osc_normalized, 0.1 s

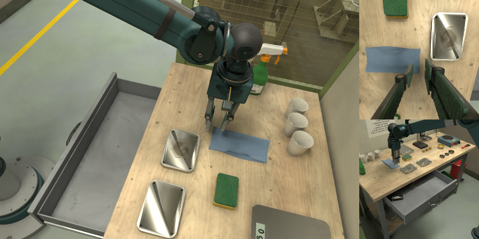R 642 833 241, 0 0 -100, -72 -70 0, 33. Camera 974 412 870, -49 39 -78, 53 84 9

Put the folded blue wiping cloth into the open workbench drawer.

[0.004, 0.001, -0.070, 0.008, -0.011, -0.005, 0.59]
